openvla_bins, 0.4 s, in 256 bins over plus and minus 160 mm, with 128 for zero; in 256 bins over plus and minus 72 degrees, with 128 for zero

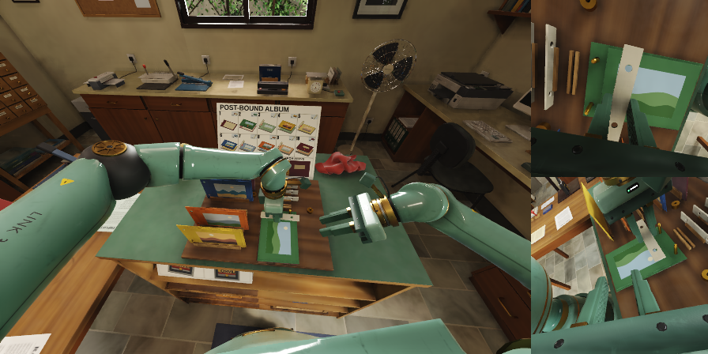R 154 126 457, -81 36 47, 24 -53 82, 32. L 38 122 570, 11 70 71, -12 71 -69, 21. Base. Head -7 46. Camera 570, 0 -70 -72

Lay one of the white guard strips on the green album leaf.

134 139 125 146 121 115 73 127 129 129 127 126 127 0 128 128 128 128 128
